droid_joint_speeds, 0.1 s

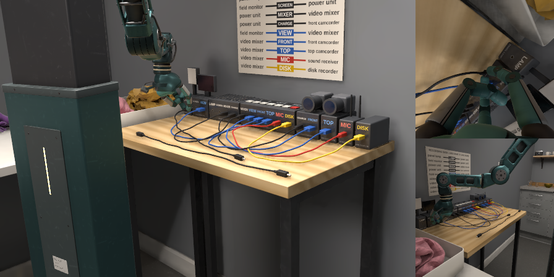R joints -29 28 64 3 -96 43, 546 200 43, 55 -14 -82, 80 -20 57, 21, tips 0 30 107, 12 7 155, -12 7 155. Torso joints 773. Base. Camera -724 -786 355, 79 55 -26, 56 -83 -5

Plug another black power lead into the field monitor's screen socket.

[0.00, 0.05, -0.10, 0.00, 0.05, -0.01, 0.96, 0.000, 0.000, 0.000, 0.000, 0.000, 0.000, 0.000, 0.000, 0.000, 0.000, 0.000, 0.000, 0.00]
